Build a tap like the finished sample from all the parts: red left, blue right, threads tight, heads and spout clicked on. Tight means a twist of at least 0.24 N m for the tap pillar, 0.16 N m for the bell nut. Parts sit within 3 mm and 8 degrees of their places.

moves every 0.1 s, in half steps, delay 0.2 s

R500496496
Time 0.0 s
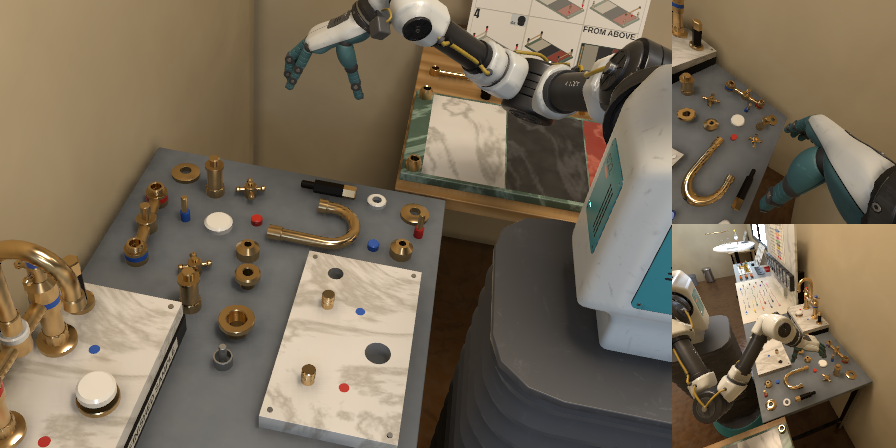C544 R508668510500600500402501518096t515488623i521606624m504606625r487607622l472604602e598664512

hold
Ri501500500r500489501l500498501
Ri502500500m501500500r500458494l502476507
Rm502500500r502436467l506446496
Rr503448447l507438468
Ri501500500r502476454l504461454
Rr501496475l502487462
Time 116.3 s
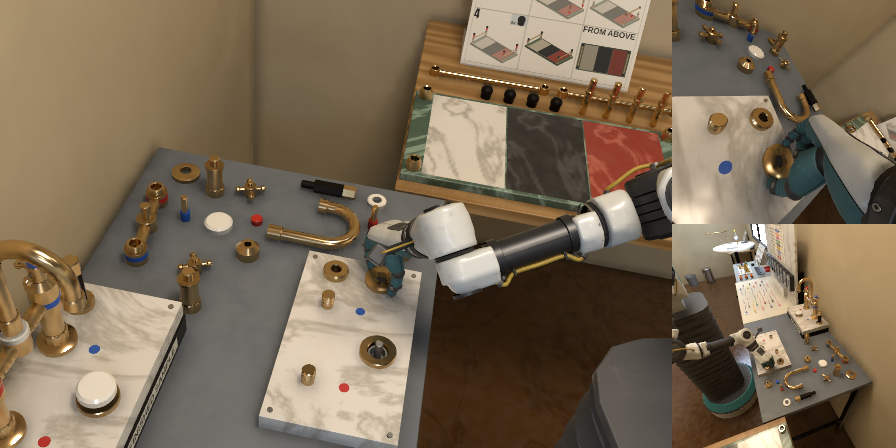C544 R536724456500600500450500587033t515511624i515576625m506544572r490540564l479539557e628657437

Ri501487498m500500497r500500497l500500498
R502500498
Rm500500497r500501497l500500498
R500498498
Rt500514499m500500497r500501498l500501498
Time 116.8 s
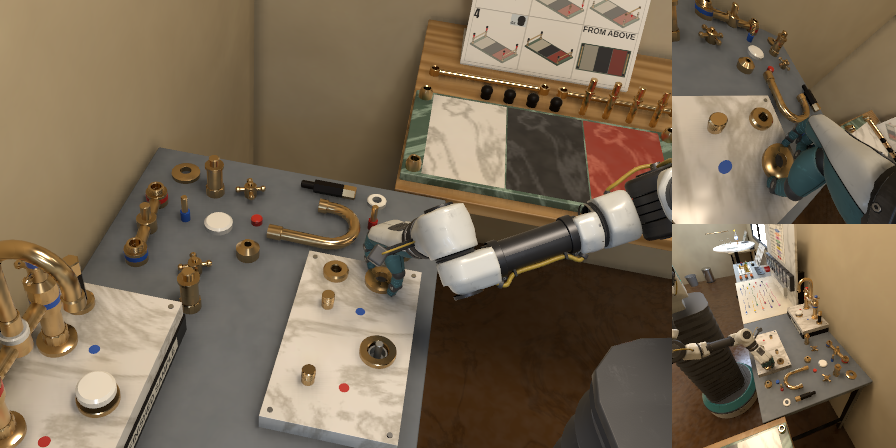C544 R536724456500600501450499587033t515512624i516576625m506544568r490540560l479540554e628657437

hold
hold
Rm500501499r500501499l500501499
hold
hold
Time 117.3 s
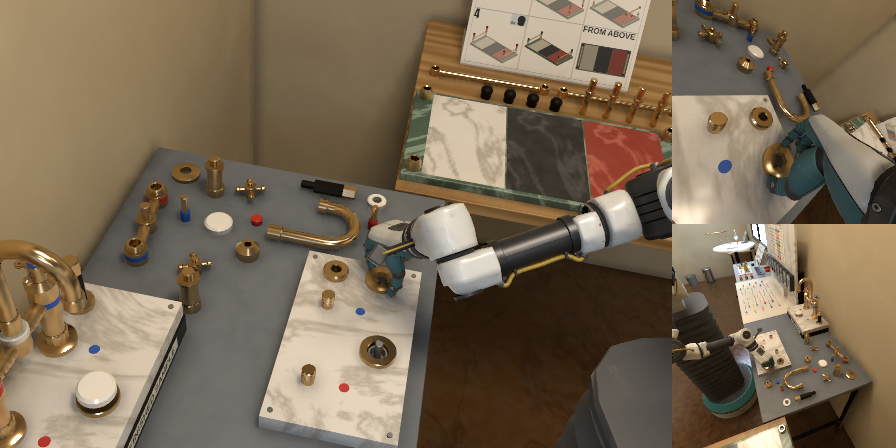C544 R536724455500600501450499587032t516513624i515576625m506544564r490541557l478541552e628657437

Rr499501499
R500496498
R498494498
R498490498502500502500
R498490498
R500490498
R500490498
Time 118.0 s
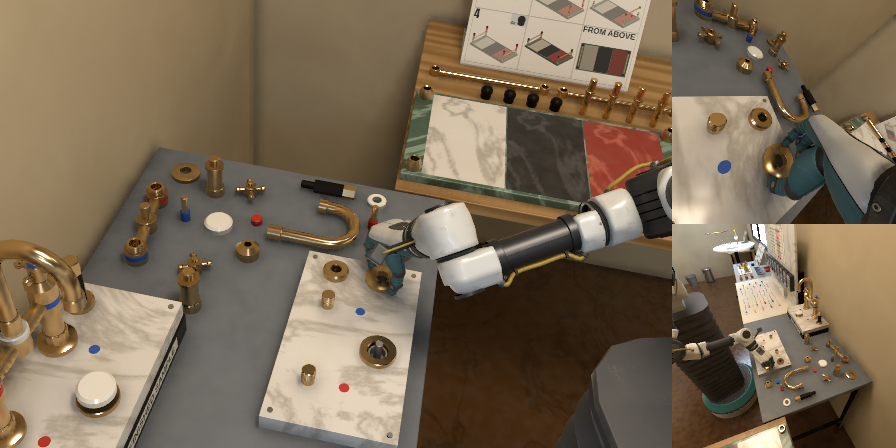C544 R536723456499600501451499587033t515512624i515576625m506545563r489542556l478542551e628656437

hold
R498494496
hold
hold
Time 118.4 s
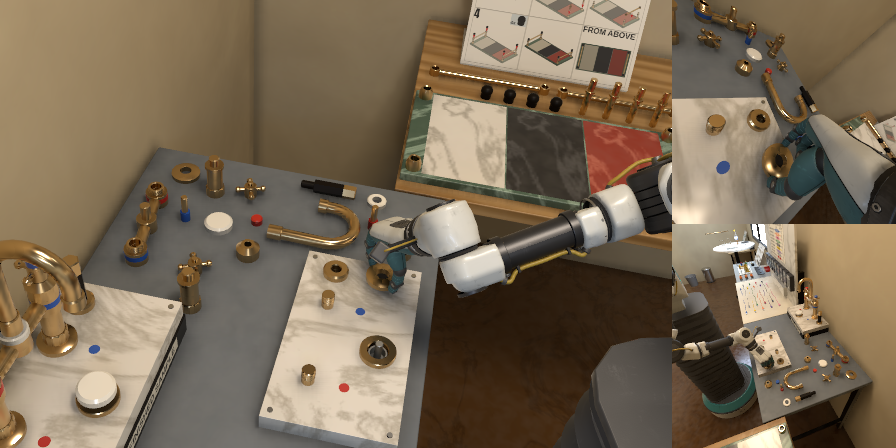C544 R536722456499600501451498587033t515512624i515576625m506545563r489542556l478542551e628655438

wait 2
R496494494
R494488488500498500500
R486482478500494500500
R480478468500492498500
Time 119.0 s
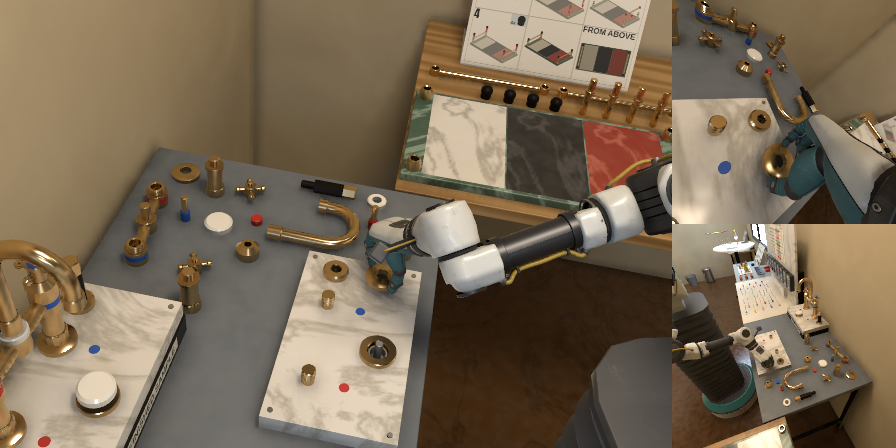C544 R536722455499600501450498587033t515512624i515576625m506545563r489542556l478542551e628655438

R474478458498488498500
R470478452498486500500
R470482448500484500500
R470486446500484500500
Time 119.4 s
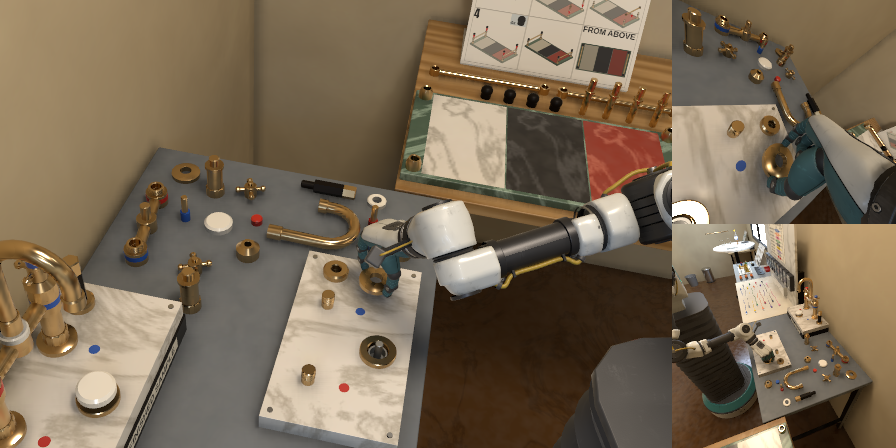C544 R532718449500600500445500583033t515512624i515576625m506545563r489542556l478542551e627658435

R470488444500484500500
R470488444500482500500
R470490446500482500500
R468492448500482500500
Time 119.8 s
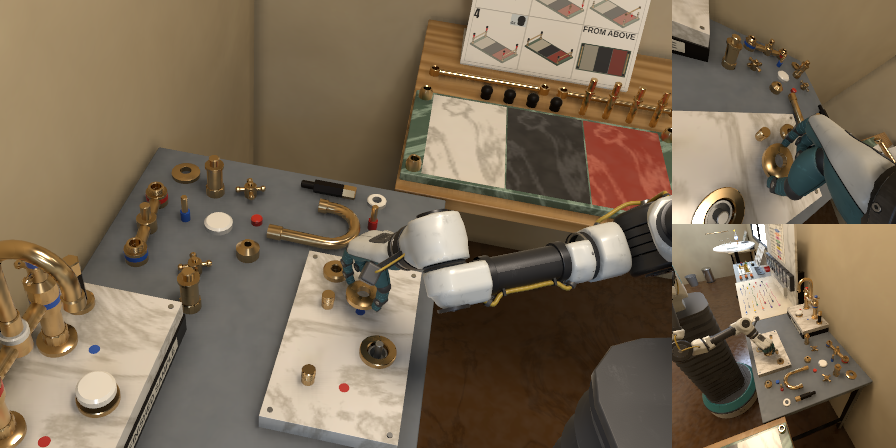C544 R526716438500600500436500577033t515512624i515576625m506545563r489542556l478542551e624666427

R468492446500482500500
R468490444500480500500
R468488444500480502500
R468488444500480502500
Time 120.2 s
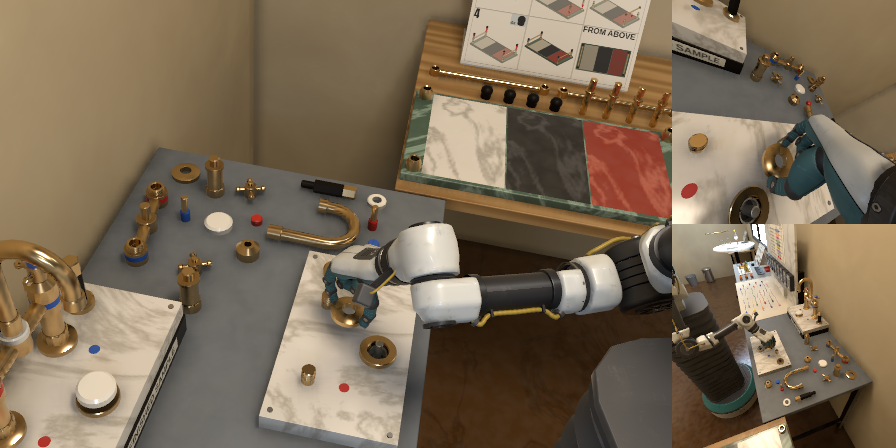C544 R520714428500600500427500568033t515513624i515576625m506545563r489542556l478542551e620673416

R468490446500482500500
R466490446500482500500
R468490444500480500500
R470490444500480500500
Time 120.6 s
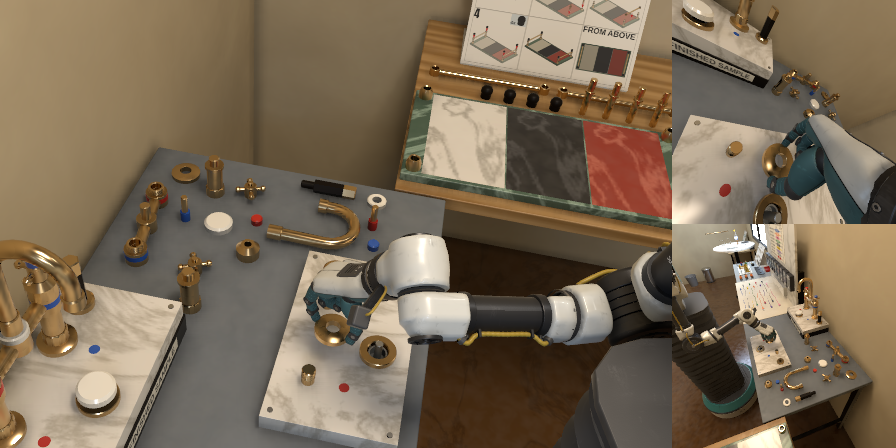C544 R514713417499600500418499558033t515513624i515576625m506545563r489542556l478542551e615678405

R472492446500482500500
R476494454498486500500
R482496466498490500500
R490496480500492502500
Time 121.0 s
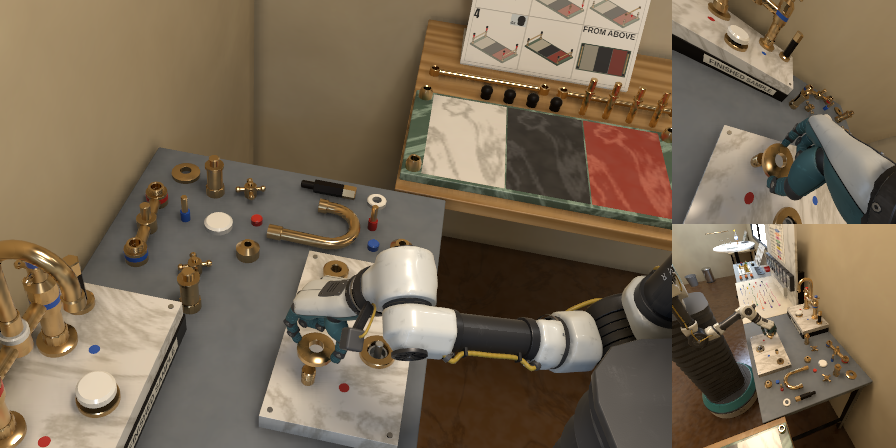C544 R508712407500600500412499547033t515513624i515576625m506545563r489542556l478542551e609680394

R496496492
hold
R500496498
hold
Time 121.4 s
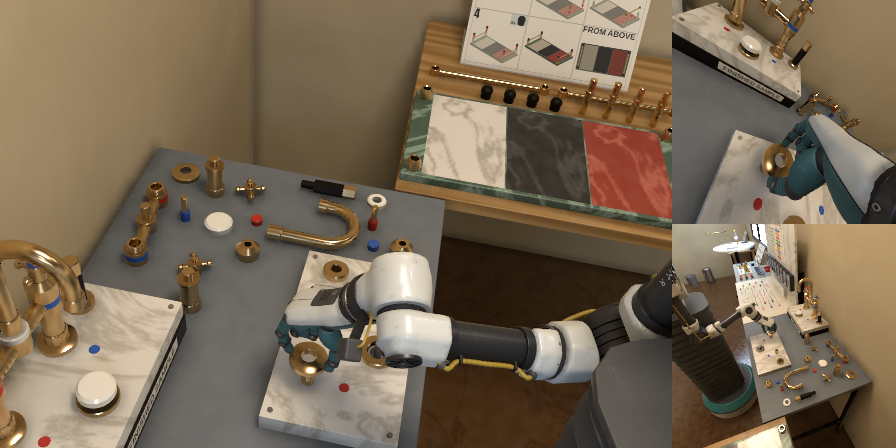C544 R506711404499600500410499543033t515513624i515576625m506545563r489542556l478542551e607681390

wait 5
R502498498500500498500
hold
hold
hold
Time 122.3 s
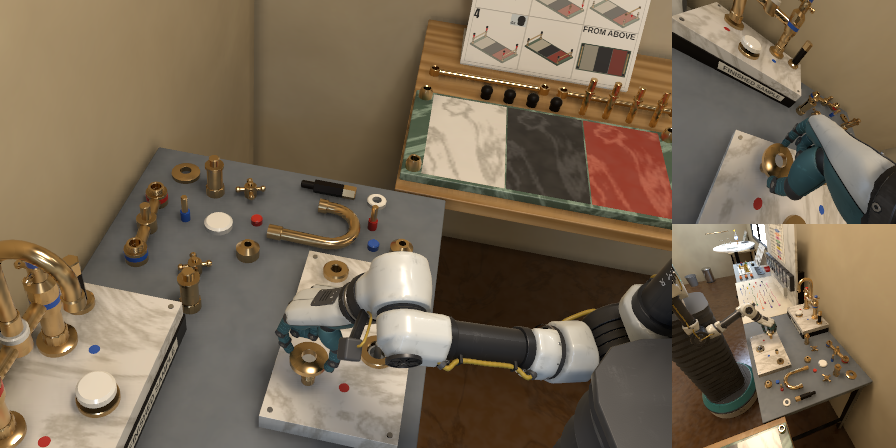C544 R506712404499600500410500543033t515513624i515576625m506545563r489542556l478542551e607681390

R502498498
R502502498
R502506498
R504512498500500498500
R504514498
R504512498500500498500
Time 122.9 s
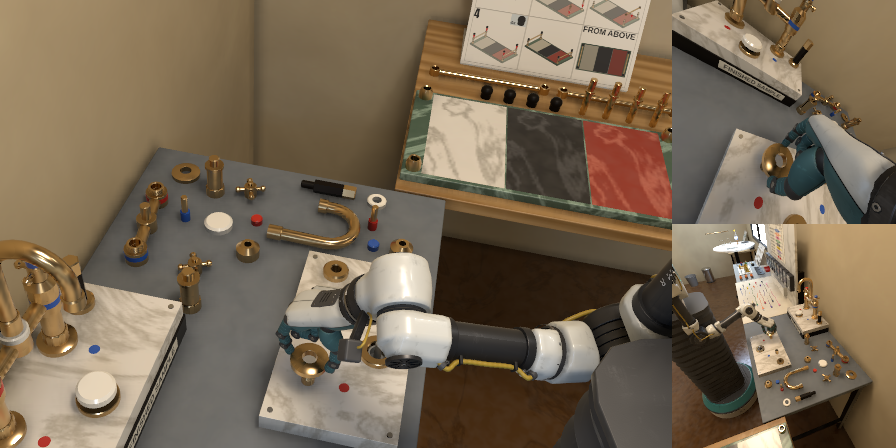C544 R506712404500600500410500543033t515513624i515576625m506545563r489542556l478542551e607681390

R502508498
R500504500502500498500
hold
R498498498
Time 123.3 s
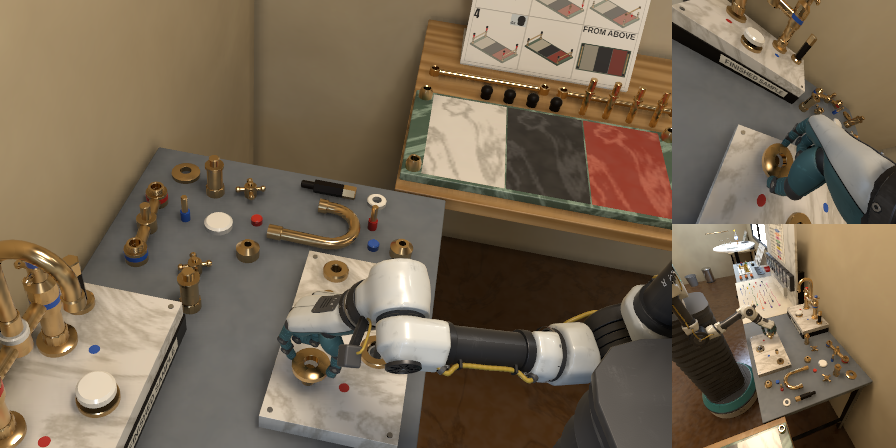C544 R507715404501600500410501543033t515513624i515576625m506545563r489542556l478542551e608681389

hold
Rt501512498i501489498r500501500
Rt500508499i500492499
Rt499496501i498505502m500499511r501498510l501497508
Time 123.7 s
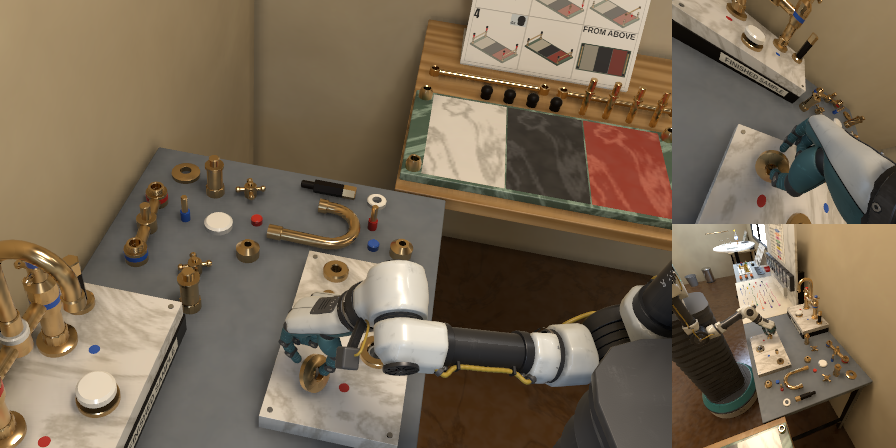C544 R507716404502600501410501543018t516522624i516566624m506545563r489542556l478542551e607681389

Rt499494502i498510503
Ri499511502r500498508
Ri500504501m500500502
R502494498t500489500i500511500m500500501l500500501
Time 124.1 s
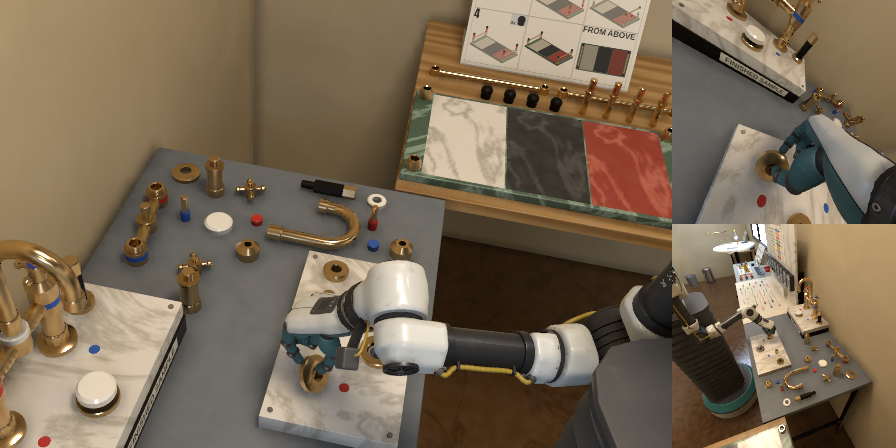C544 R507716404502600501410501543014t515525624i515566625m506543571r490540563l479539557e607681389

R502488498t500481500i500519500
R502476498500498500500
R502462496502494500500
R502464494506486502500
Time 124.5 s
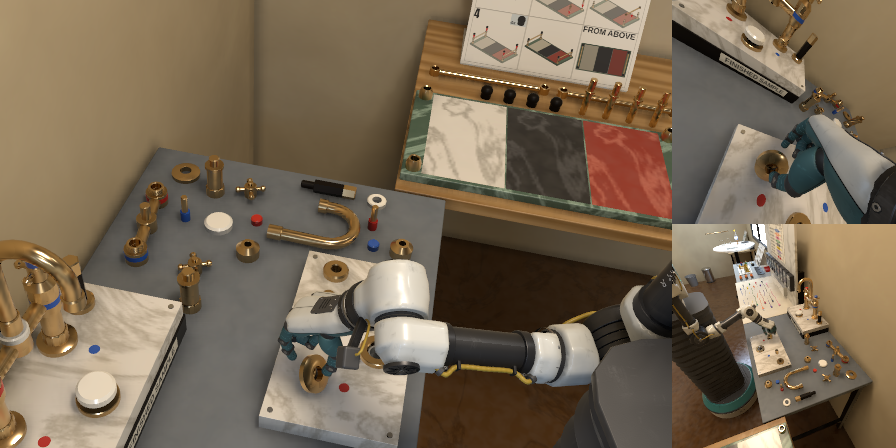C544 R507715404502600501410501543031t515515625i515579626m506543574r490540566l479539559e607681389

R504478492510474502500
R506492492514468502500
R506498494516464502500
R506498494514464504500
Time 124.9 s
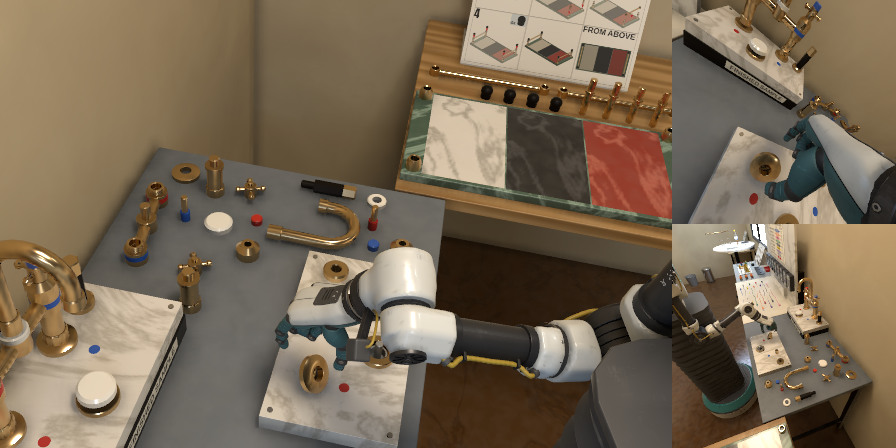C544 R507710403500600504406499534047t515504624i515589626m506543574r490540566l479539559e608681390

R506498494514464504500
R506500494514464504500
R506500494516464502500
R506498494516466502500
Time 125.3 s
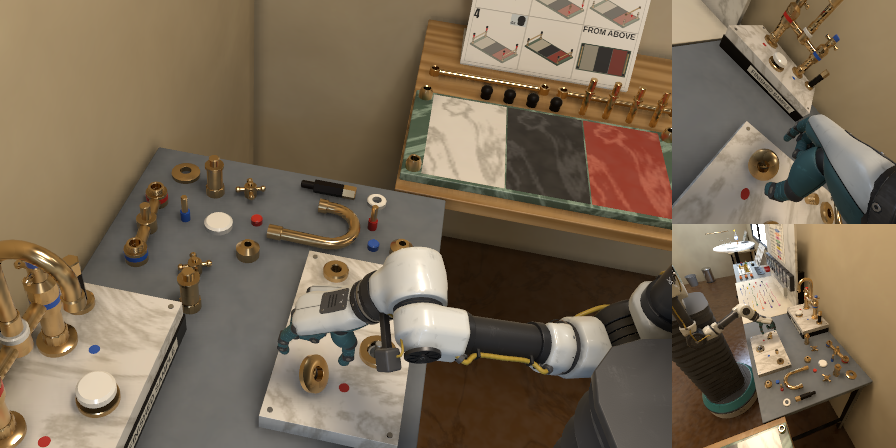C544 R508710403497599513401495513047t515504624i515589626m506543574r490540566l479539559e612681392

R504498494514464502500
R506498496514464504500
R506498496514464504500
R506498494514466502500
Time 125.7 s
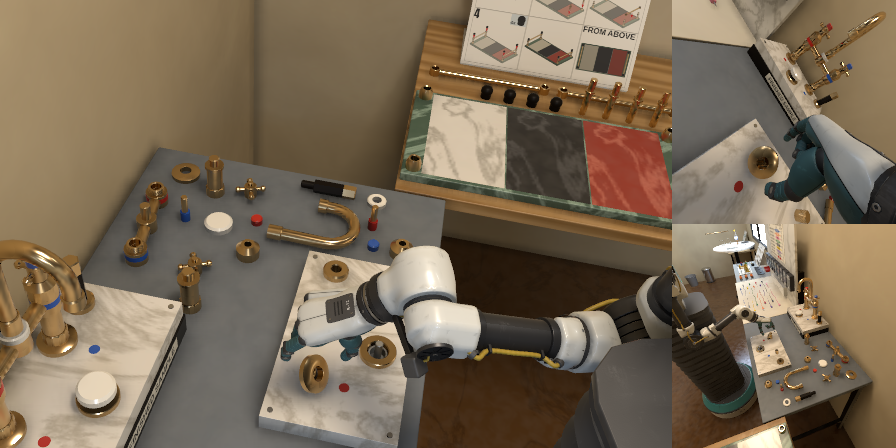C544 R509710402490597523401494485047t515504624i515589626m506543574r490540566l479539559e615680395

R506498494514466502500
R506498494514464502500
R506498494514464504500
R506498494516464504500
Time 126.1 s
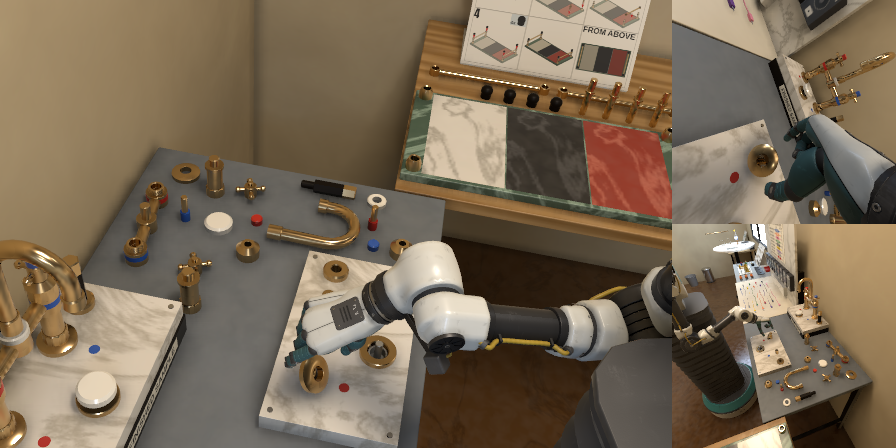C544 R510710402482594529408494461047t515504624i515589626m506543574r490540566l479539560e618679399

R508500494516464504500
R508500496516466506500
R508504496514466508500
R510512494514468512500
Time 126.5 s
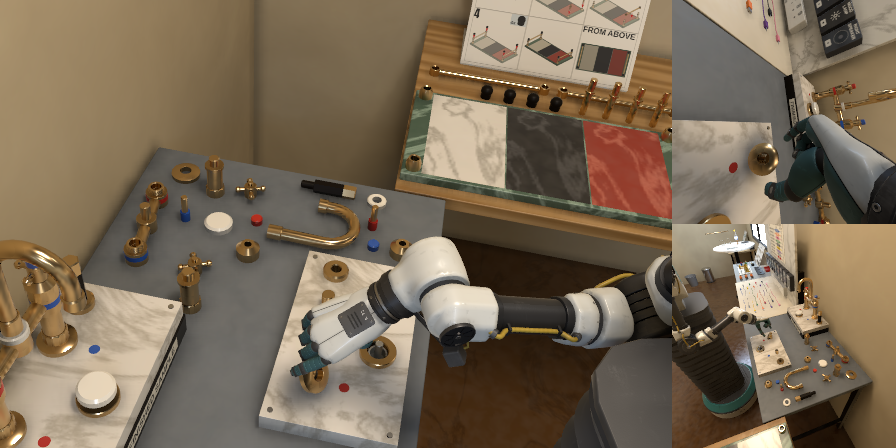C544 R511710402472590533421498439047t515504624i515589626m506543574r490540566l479539559e620678404

R512516494516470518500
R512518494516472520500
R510516494516472522500
R506518494514474520500
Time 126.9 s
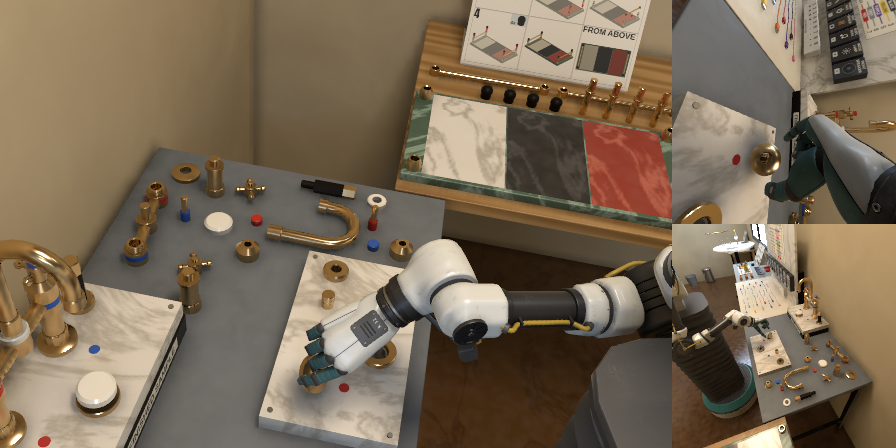C544 R513712401457583535437499423047t515504624i515589626m506543574r490540566l479539560e626676407

R502520496512478518500
R494520498508484512500
R490516502
R490510502
